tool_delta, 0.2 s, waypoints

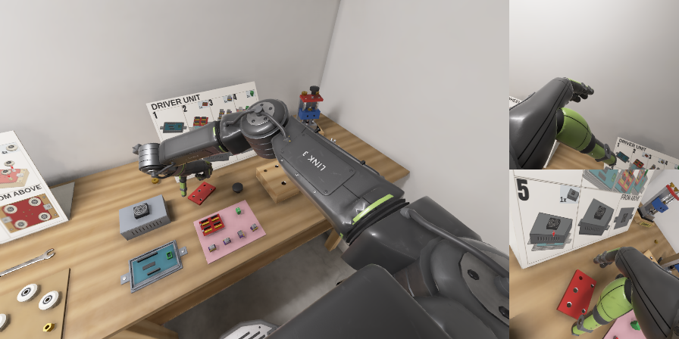R -200 516 452, 0 100 0, 52 0 86, 96, tips 15 -13 123, 24 105 124, 6 107 125, -10 40 66, -21 39 59. L -348 -24 155, 25 41 88, 83 37 -41, 96, tips 15 12 123, 21 -106 124, 4 -106 125, -13 -107 122, -28 -104 102. Base. Head -29 45. Camera 583, 0 71 70, 100 0 0

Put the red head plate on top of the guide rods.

R497501518498500500500t500500500i500500500m500500500r500500500l500500500 L500500500500500500500 B500500500
